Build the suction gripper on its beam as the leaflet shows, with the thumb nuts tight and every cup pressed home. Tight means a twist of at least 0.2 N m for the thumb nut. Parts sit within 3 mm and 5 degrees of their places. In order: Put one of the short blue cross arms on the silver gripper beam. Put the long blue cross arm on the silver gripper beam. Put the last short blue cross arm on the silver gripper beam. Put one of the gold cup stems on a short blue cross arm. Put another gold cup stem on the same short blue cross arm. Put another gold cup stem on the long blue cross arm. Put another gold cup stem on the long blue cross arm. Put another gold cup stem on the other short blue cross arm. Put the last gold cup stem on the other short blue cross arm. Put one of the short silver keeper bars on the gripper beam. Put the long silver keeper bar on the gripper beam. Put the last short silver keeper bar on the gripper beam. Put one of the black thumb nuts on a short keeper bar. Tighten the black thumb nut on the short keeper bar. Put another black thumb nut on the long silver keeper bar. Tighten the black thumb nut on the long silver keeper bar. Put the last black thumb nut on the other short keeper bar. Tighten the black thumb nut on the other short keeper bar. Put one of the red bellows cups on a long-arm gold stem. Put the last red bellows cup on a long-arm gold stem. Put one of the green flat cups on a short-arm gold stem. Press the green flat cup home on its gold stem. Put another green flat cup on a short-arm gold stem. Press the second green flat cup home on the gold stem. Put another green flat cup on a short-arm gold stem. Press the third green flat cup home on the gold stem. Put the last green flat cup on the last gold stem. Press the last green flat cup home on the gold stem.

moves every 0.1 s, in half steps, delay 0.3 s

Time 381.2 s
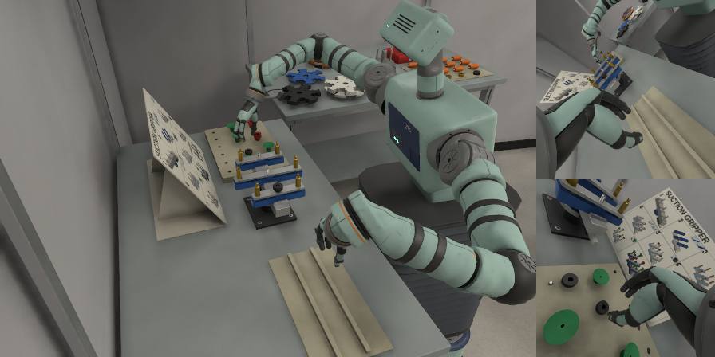C536 R477678551497600499434498425035t512515605i518564605m504563605e544627622 L528658400500600501531501405036t513485604i518436605m503437605e600643370

R502522500
R502520500
R502518500
R502512502
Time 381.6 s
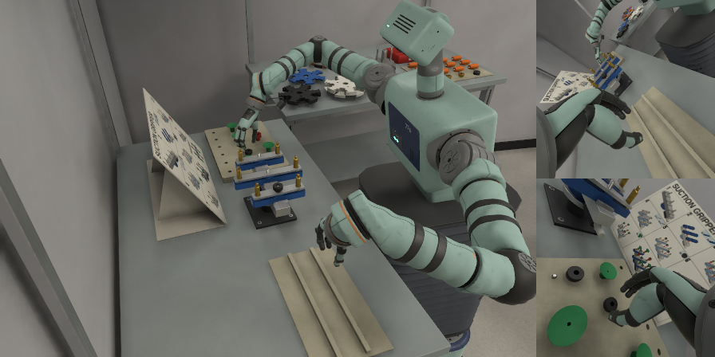C536 R477684550497600499434498425035t512515605i518564605m504563605e543629621 L528658399500600501531501405036t513485604i518436605m503437605e600643370

R502504502
hold
hold
hold
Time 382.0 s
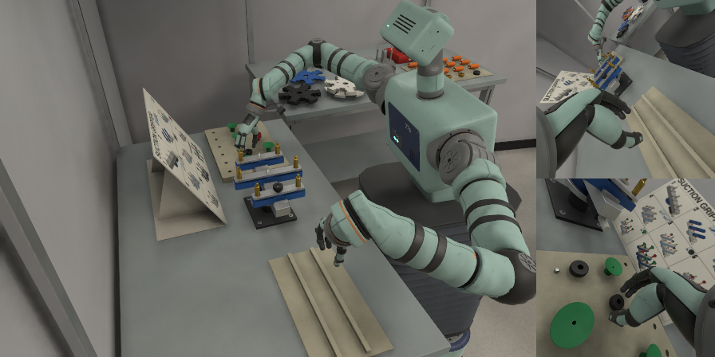C536 R477688551497600499434498425035t512515605i518564605m504563605e543631621 L528658400500600501531501405036t513485604i518436605m503437605e600643370

hold
hold
hold
R502498500
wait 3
R502500500
R500504498
R500506498
R502506498
